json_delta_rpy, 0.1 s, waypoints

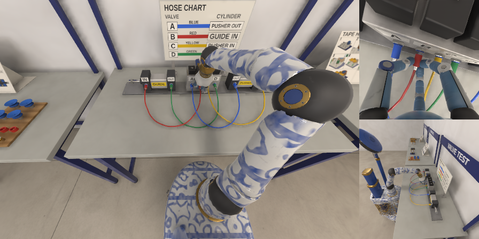R 585 27 65, 44 -3 -90, -16 -99 -5, 8, tips 0 -19 146, 6 5 144, -6 6 142. Base. Head 0 53. Camera 14 151 505, 61 0 -79, 0 -100 0

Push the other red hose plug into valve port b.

{"arm": {"position": {"x": 12.0, "y": -0.2, "z": 0.3}, "rotation": {"roll": 0.1, "pitch": 0.1, "yaw": 0.4}, "grip": 0.03, "thumb": {"thumb_x": 0.0, "thumb_y": 24.9, "thumb_z": -14.9}, "index": {"index_x": -10.5, "index_y": -16.5, "index_z": -10.0}, "middle": {"middle_x": 15.0, "middle_y": -17.0, "middle_z": -15.0}}, "base": {"forward": -0.2, "left": 0.0, "turn_left": 0.0}, "head": {"pan": -0.1, "tilt": -0.3}}
